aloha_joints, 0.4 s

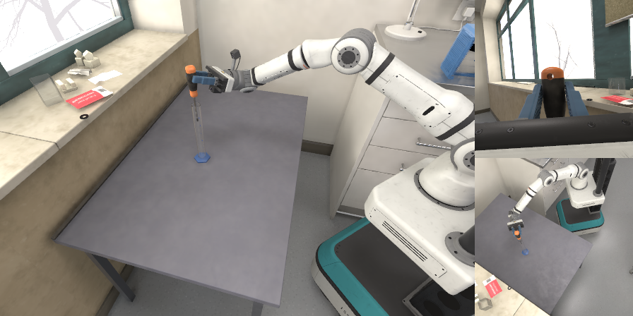R joints -27 61 63 119 84 -130, 661 525 348, -8 94 34, 100 8 1, 33. Torso joints 310. Camera -53 780 713, 63 -36 -69, -50 -87 0
[-0.471, 1.062, 1.107, 2.072, 1.472, -2.277, 0.30, 0.310]

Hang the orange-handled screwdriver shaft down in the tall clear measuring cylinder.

[-0.472, 1.098, 1.101, 2.074, 1.486, -2.304, 0.00, 0.310]
